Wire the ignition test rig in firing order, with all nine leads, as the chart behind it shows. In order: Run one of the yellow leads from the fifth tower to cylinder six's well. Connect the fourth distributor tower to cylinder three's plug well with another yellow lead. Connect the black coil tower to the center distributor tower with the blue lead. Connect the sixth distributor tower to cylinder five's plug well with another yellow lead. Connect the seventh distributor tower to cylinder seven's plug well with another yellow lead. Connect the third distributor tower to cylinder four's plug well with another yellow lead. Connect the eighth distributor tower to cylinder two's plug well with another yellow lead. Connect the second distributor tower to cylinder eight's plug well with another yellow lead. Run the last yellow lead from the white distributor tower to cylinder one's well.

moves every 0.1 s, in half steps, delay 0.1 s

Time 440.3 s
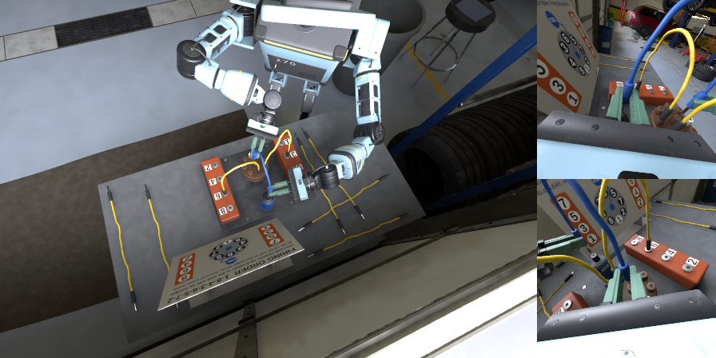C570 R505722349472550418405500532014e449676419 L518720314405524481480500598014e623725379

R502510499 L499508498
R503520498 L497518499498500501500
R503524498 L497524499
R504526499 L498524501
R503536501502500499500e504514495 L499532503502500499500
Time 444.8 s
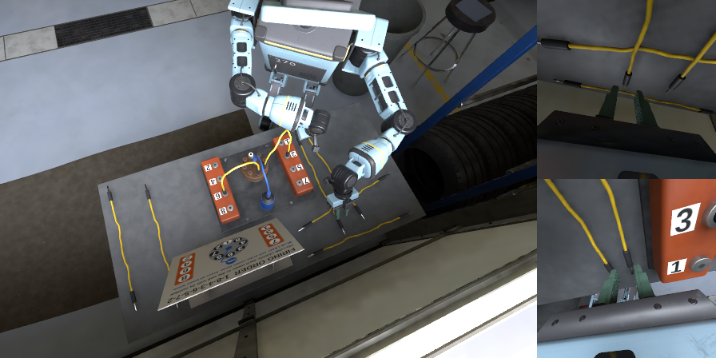C570 R560754389492597523406500465028e493697405 L595754299519587454593500538029e641703377

L500502500
hold
L500502500
L500502500
hold
L499502498
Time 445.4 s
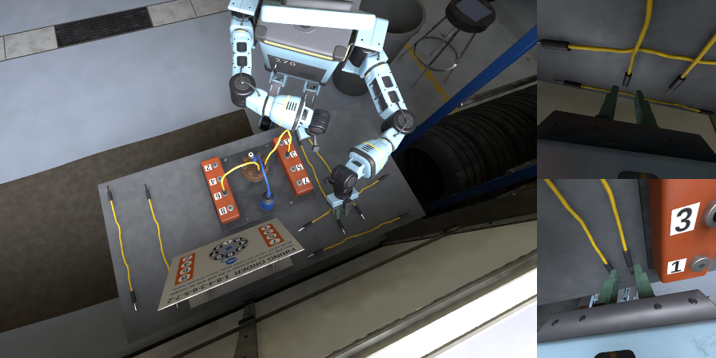C570 R560754389492597523406500465028e493697405 L595754299519587454592500538029e641703377

hold
hold
R495524503500498500500 L505522489507498503500
R488548508500496500500 L511542478513496505500
R487554509 L514550474509496503500
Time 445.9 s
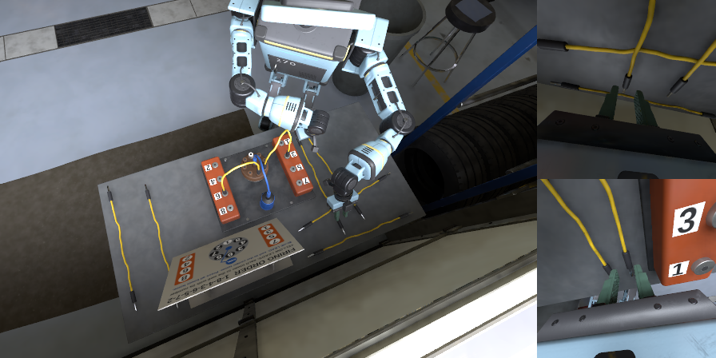C570 R559759390491597522407500464028e492700406 L596759297518589459592500539029e638705376

R491548508 L510546476
R497538509 L509538484
R500528507500500500472 L505524489500500500471
R499514503 L504512495
R500504500
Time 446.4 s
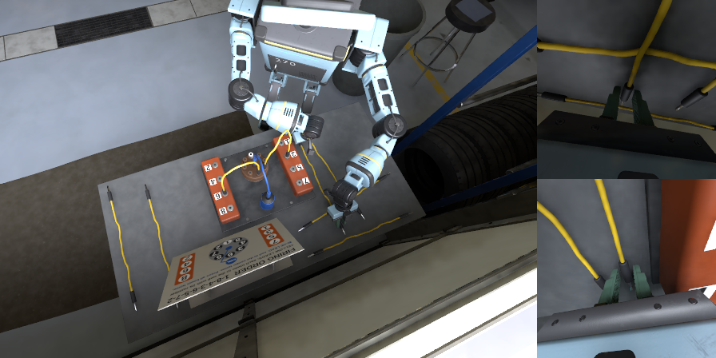C570 R558768392491597522407500464014e491704406 L598767293518590460592499540014e634708375

L502502499
R500494500501498497500 L498498501499500503500
R495468506497492488500 L484476516502494513500
R487438513493486476500 L465452534506488523500
R472420524486478461500 L447440553509484535500
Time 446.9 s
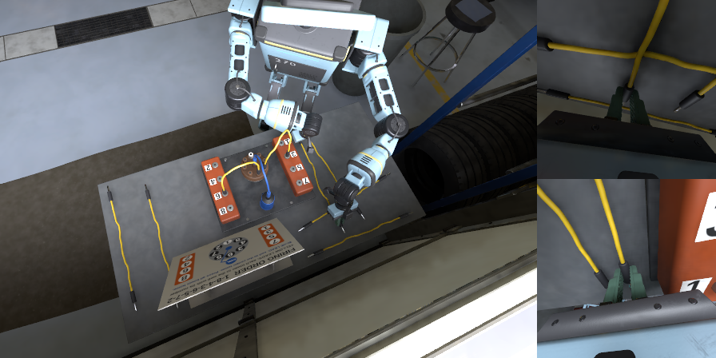C570 R556761393499598519409507458013e484702406 L594762296511592462589507544014e637707376

R457416529481472450500 L437442567512480543500
R437418528476470446500 L432446570513478547500
R416426523471472447500 L429448570513476547500
R399440515469478451500 L429454563514474546500
R386454507467484455500 L429460553513476544500
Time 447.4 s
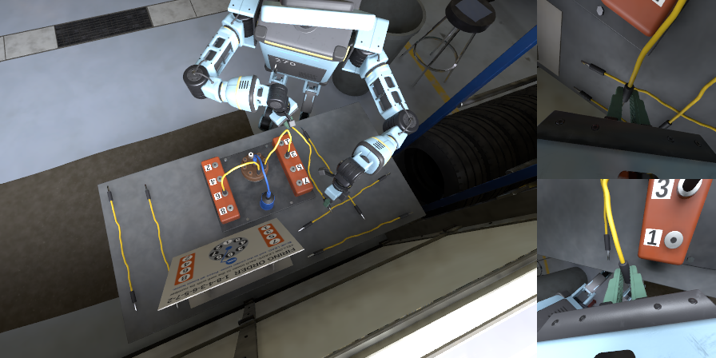C570 R537741399542591500433531433013e442703423 L576748314479593471568535564014e646707379

R384466499463488460500 L432466546513476544500
R383474495461492464500e385518662 L434466545512478543500
R405478495464498471500e421504640 L445468540511482534500
R432482496471500479500 L459474533510486525500
R462490497482500488500 L477486520506492515500
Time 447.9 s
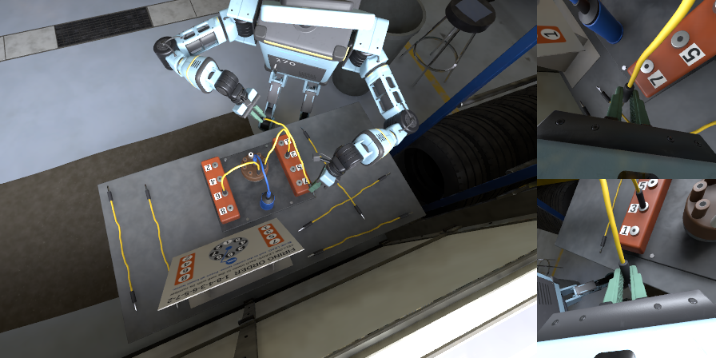C570 R510733399567570476446524419013e415707461 L560739326454585474541546579014e648710381

L492494506503498508500
hold
hold
L500500500
B500500507
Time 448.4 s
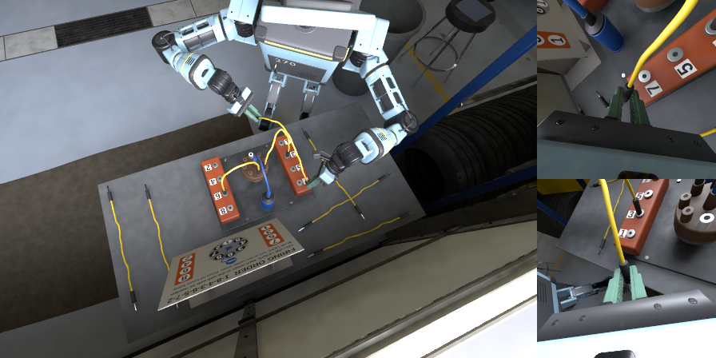C570 R509733399568568474446523419013e414707463 L559738326451584475539546580014e649711381

B499500523
B499500541
B499501553
R500500500 B499501557
B499500553
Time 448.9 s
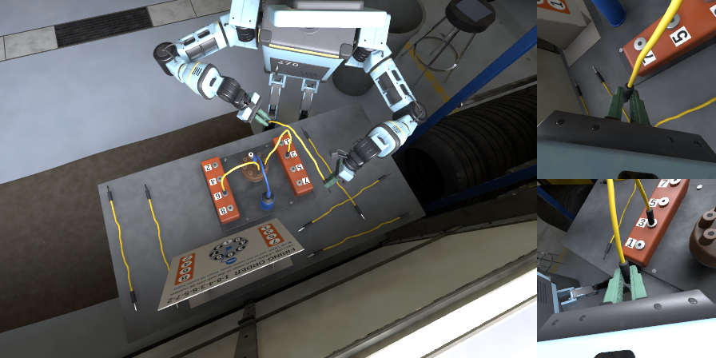C570 R523733393571569485459523412013e420707442 L584738329456584468526546585014e664711397

B499500540
B499500521
hold
hold
hold
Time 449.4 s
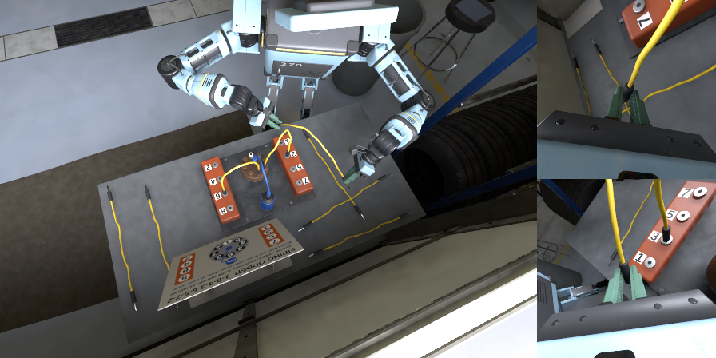C570 R531733391572569490466523409013e424707432 L596738332458584464519546586014e671711406

hold
hold
R479480476490498492500 L463484513505494514500
R454460449483494485500 L421468527510486529500
R433446430477492480500 L392458537516482542500
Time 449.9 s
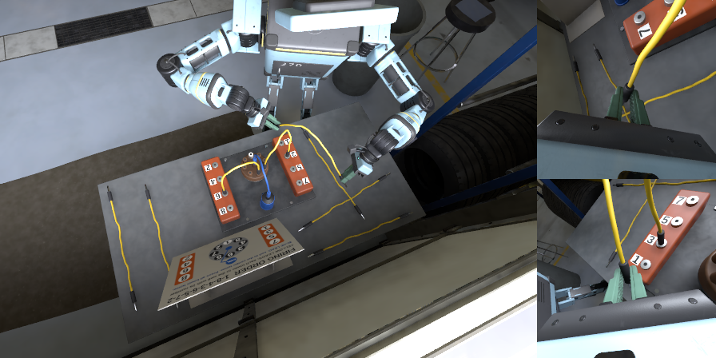C570 R526729385576564488469518407013e422706436 L588735334452580465510545589014e669712404

R423440415473492475500 L381456542521482549500
R415452408478494474500 L388460538523482548500
R409472405483498475500 L399468530524480542500
R409502405485506478500 L415482521523480538500
R418524404487510480500 L426496519521482534500
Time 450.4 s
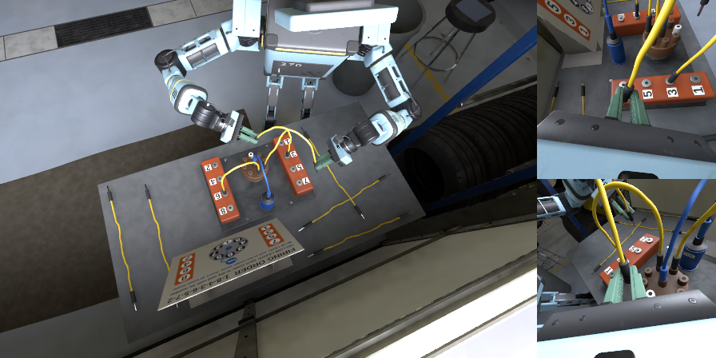C570 R502719361588542479474507404013e420709440 L560726344428563469479522595014e659719400

R462522398485504478500 L431512520521482531500
R509508395485498478500e556540426 L435526522523482530500
R532516423489494483500 L456542518516488523500
R532524459492494491500 L479548512508494512500
R520520487 L493532507503498505500
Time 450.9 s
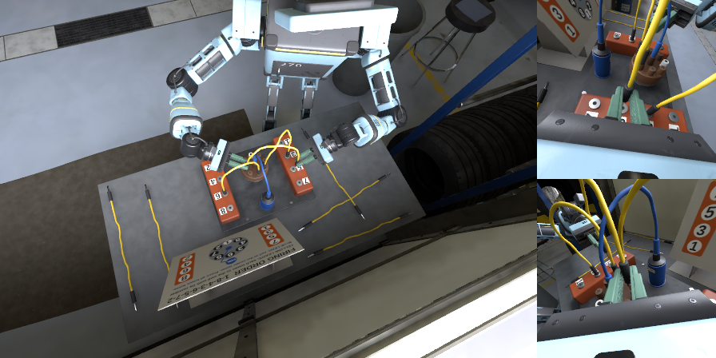C570 R501725339594525477476500403014e432719427 L546734348420550469464500593014e653731403

hold
hold
hold
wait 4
L500498500
hold
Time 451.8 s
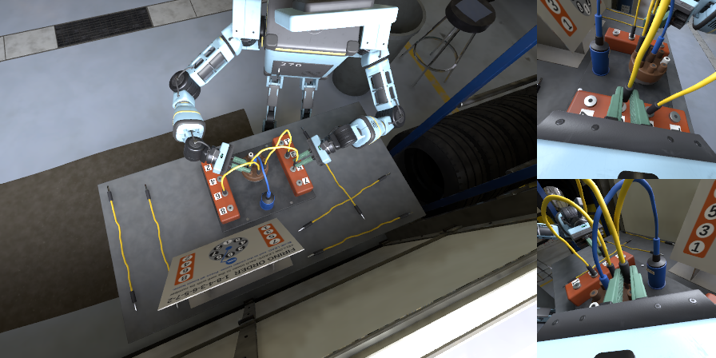C570 R502725339594525477476500403014e432720426 L546735349419550469464500593014e653732404

hold
hold
R501504502 L497508499
R502508503 L496516498
R502514503499500498500 L498520497
R501520502 L499522498
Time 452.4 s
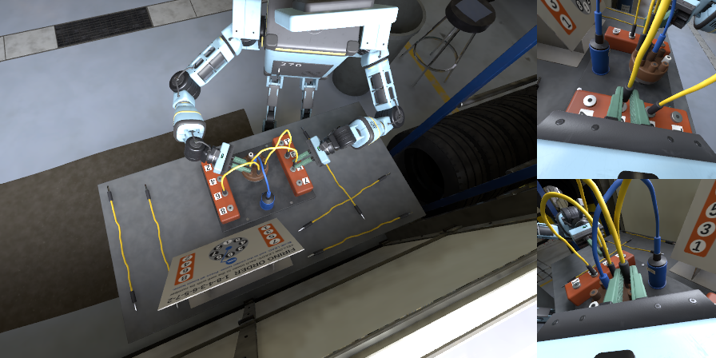C570 R502727339594524477476500403013e432721427 L545738348419550469464500593014e653733404

R502532499501500502500 L498532501499500498500
R503546501502500503500 L498546501499500496500e502508506
R501554502502498506500 L499552498503500493500
R501560502503498508500 L501566497506500491500
R503558501 L501562497
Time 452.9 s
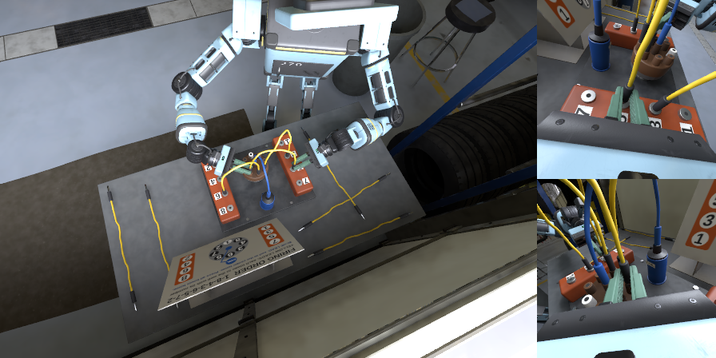C570 R502734339594524476476498403014e434724427 L546745348420550468464501593014e653735406

hold
R501534502506498508500 L499532498504500492500
R501524502506498505500 L498522497504500495500
R502508503504498502500 L498506497503500498500
R502494503503498501500 L498492497502500499500
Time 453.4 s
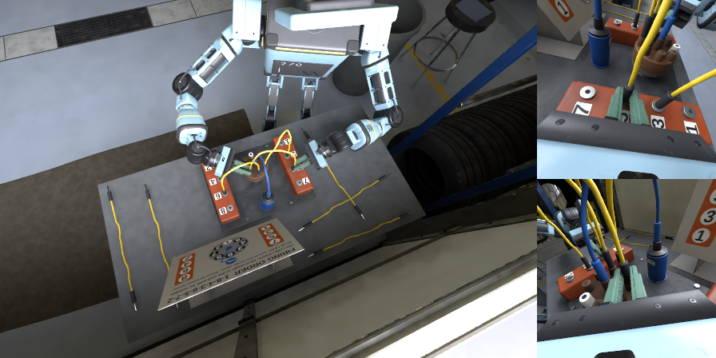C570 R502735339594524476476499403014e434724427 L546745348419550468464501593014e653736406

R502490503 L498490497
hold
hold
R502490503501498497515 L499490498498500504515
R502490503501498497509
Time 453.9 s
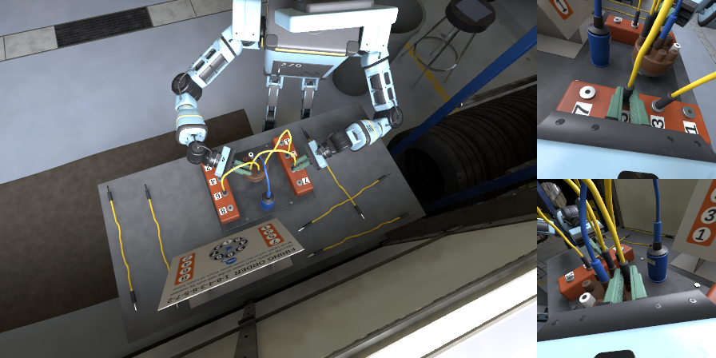C570 R502734339594525477477500403016e433724427 L545745348420551469464500593014e653736406

L499490498
hold
R485496506501500502500 L514492503499500498500
R458486516502500503500 L543476510497502495500
R460480544512502514500 L565474504493508483500
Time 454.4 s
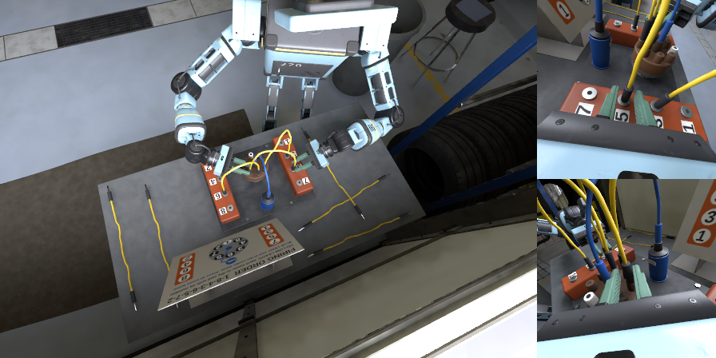C570 R498732341594525478477500403022e431722429 L549742349420551468464502593029e656734406

R493484579526502528500 L578490486485516464500
R524492602534504535506 L578506469479524451500
R546504607535504537500 L571516462480528449500
R561512604534504535500e480452516 L566518462482530452500
R570518600532506536500 L570514460485534452500
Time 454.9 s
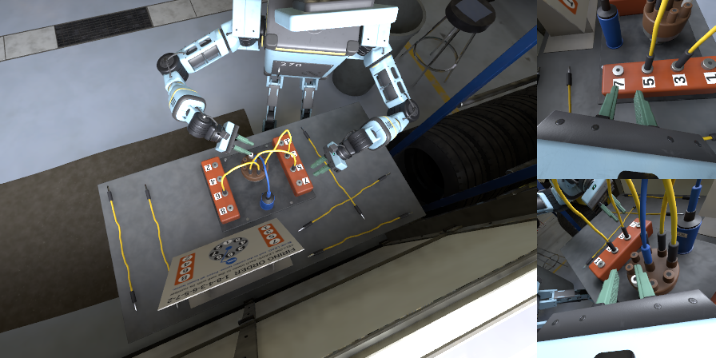C570 R505731367581557486470520407028e420708439 L569743341439574473492528596029e662720402

R577520595531508539500 L574512459485536452500
R582524589530508540500 L574510459485536452500
R586528584527510540500 L574510459486536454500
R591532581523512538500 L573512458487536456500
R596534570523516538500 L573514458487536453500
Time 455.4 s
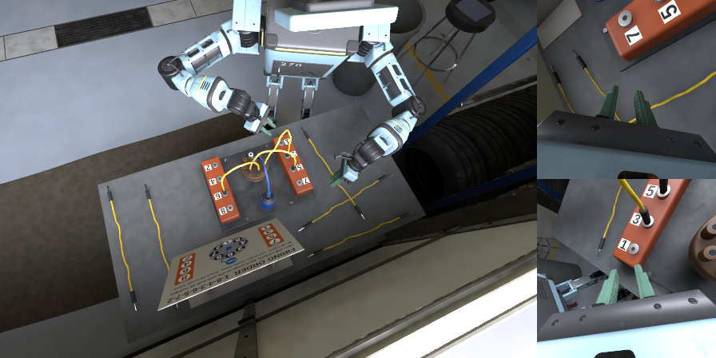C570 R528738391554584498453528416028e430704423 L589746330467592478538534586029e660709397

R600536551527520540500e624488380 L575510454486536451500
R603532531528526544500e653470379 L574508452486536451500
R600526509526530550500e667462397 L566506458489536452500
R597522497525530551500e676452421 L559504462490532453500
R594524496522530553500e686458446 L555508463491530455500
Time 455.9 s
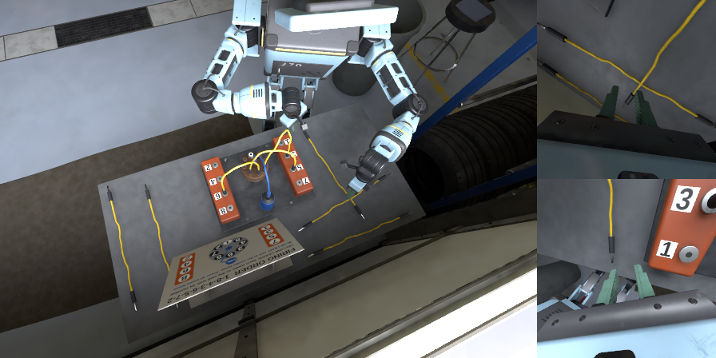C570 R555746398515598513424520438029e470696395 L608748318502596473575516564029e655702394

R585528498516528552500 L550516466493526461500
R559532506509520538500 L538526474495518472500
R532530507503512519500 L522528483498510482500
R509518503500506507500 L507518493
L501506497499502498500
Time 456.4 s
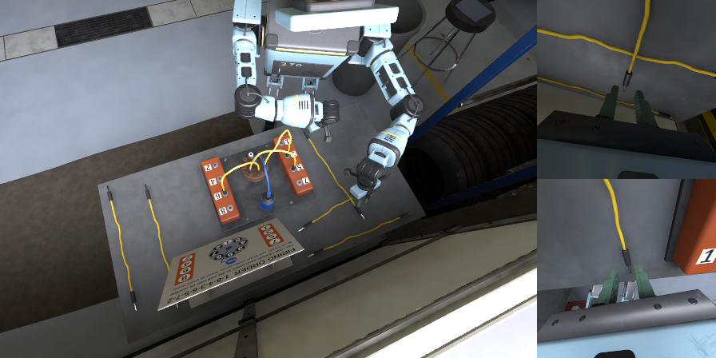C570 R569753398488597521412500453028e498695391 L617753312519593468586500551029e652701392

hold
hold
R498524504502498499500 L504522492506498505500
R494548509 L510546483512498507500
R491556511 L512556482511498505500
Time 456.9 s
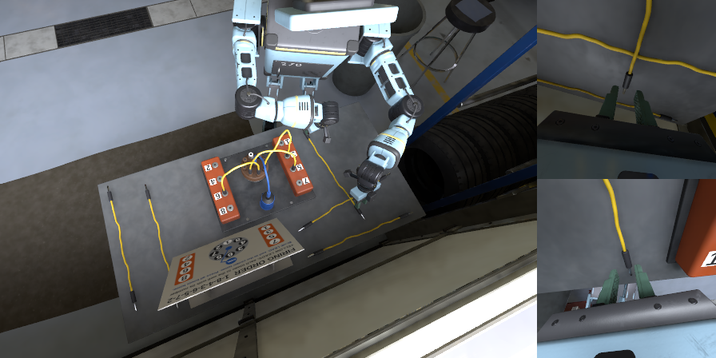C570 R568758399488597522412500452028e498698391 L618758310517594472586500552029e649703391

R491552511 L509550484
R494540509 L508538490
R495528506499500498471 L507528493497500499472
R497514502 L502514496
R498504501500500500500 L500506500500500500500
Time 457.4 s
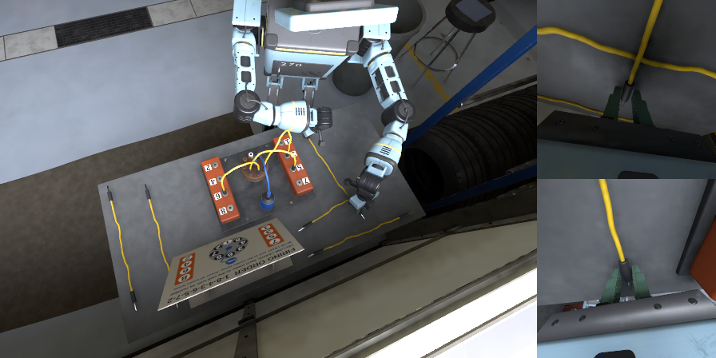C570 R567768401489597521412501452014e496703392 L620768308516595473585500552014e646707391

hold
R497496499501498497500 L497498502501500502500
R479474497500494483500 L481484515505496514500
R458448495499488467500 L460470530509492528500
R436434498493482451500 L440464540511490538500
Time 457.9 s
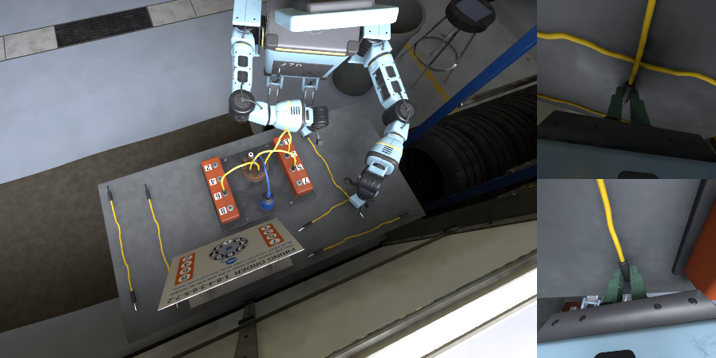C570 R562762401500598521415511448014e485702392 L616764311507597476583507555014e648707392

R422430502490478442500 L429468548514486546500
R413428501484474441500 L426464548517482549500
R409428494480472441500e326516596 L426456541517480554500
R403434481476472446500e344526616 L427454535519476553500
R398440463475474452500 L427454528520472551500
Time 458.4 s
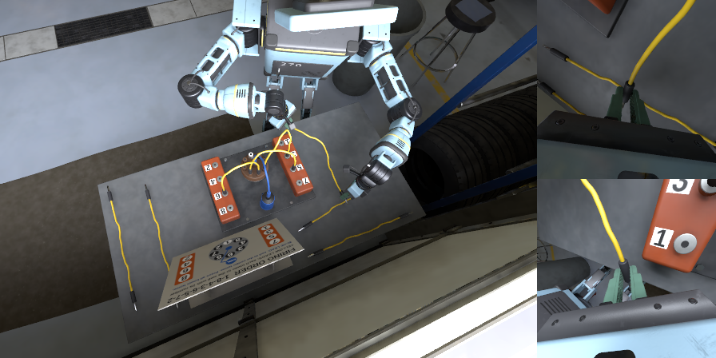C570 R538743399547588511445538426014e439704413 L596754322466593488563532571014e655710395

R397448444474478455500 L426454523520472551500
R397456427474482458500 L426456523522474550500
R401462418472488459500 L424460527524476546500
R402462412467496459500 L421458530528478544500
R411460401461502461500 L419456526530478545500
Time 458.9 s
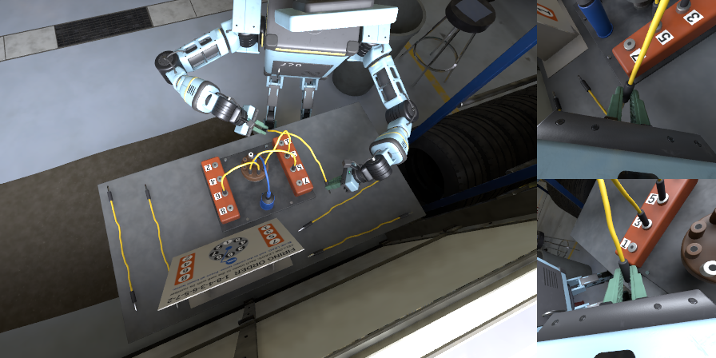C570 R511731380577564498471532410014e420706440 L575742330430572494527534590014e655717397

R425458389457506462500 L416454523533474545500
R445458380454508464500e509522492 L418460515535472544500
R463460375454510464500 L422466507538470545500
R479482394463510470500 L436486502534472535500
R494516431475508481500 L458514499523480523500
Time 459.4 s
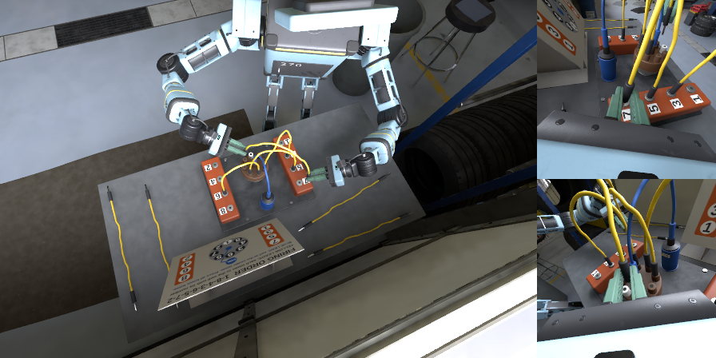C570 R496722349592530473471505404014e423713437 L554733333410542491493506600014e649726399

R502524464486506490500 L478522500512490514500
hold
R502502499 L500502500
hold
hold
R499506503 L500504500
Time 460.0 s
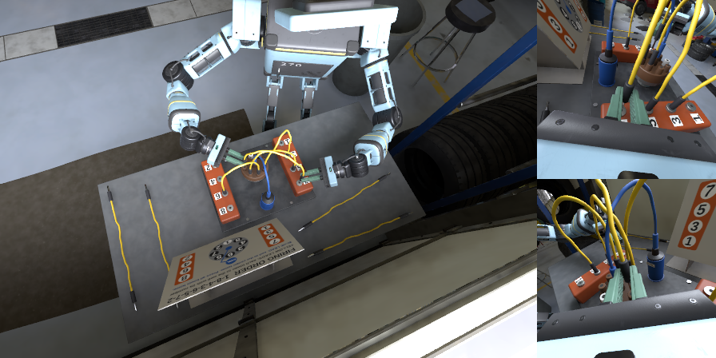C570 R496725345592524469468500405014e425717436 L552735333408537489488500599014e648729400

R498512504499500498500 L502512499
R498518504 L501520497
R499522503 L501522497
R500530500 L500528500
R500540500501500502500 L500540500501500497500
